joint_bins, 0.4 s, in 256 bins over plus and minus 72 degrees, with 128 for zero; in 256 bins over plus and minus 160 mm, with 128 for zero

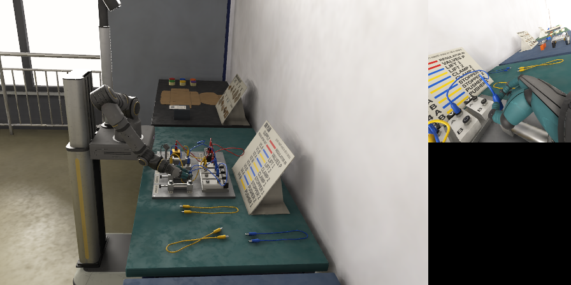R joints 108 59 38 131 130 48 -129, 375 -281 81, 88 27 -39, 30 -95 2, 1, tips 17 28 90, 16 47 91, 6 38 52. Torso joints 593. Base. Camera 345 -1685 832, 8 92 -39, 100 -6 6

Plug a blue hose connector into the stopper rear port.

128 134 126 128 130 137 121 0 128 128 128 128 128 128 128 128 128 128 128 128 128
